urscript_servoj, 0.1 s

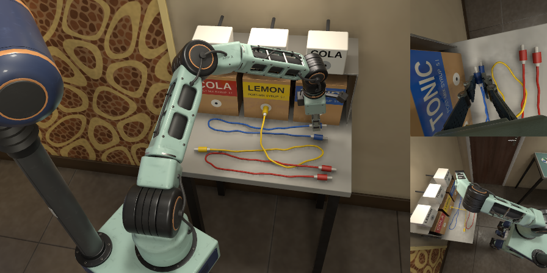R joints -24 68 -57 80 68 54 14, 675 -88 905, 22 -2 -98, -85 -49 -18, 19. Torso joints 419. Base. Camera -242 -425 1960, 49 44 -75, 58 -81 -10
servoj([-0.4173, 1.1809, -0.9890, 1.3896, 1.1884, 0.9478, 0.2472])
rq_move(220)
set_torso([0.419])
set_base([0.000, 0.000, 0.0000])

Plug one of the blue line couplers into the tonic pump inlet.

servoj([-0.4216, 1.1757, -0.9905, 1.3941, 1.1828, 0.9491, 0.2374])
rq_move(255)
set_base([0.000, 0.000, 0.0001])
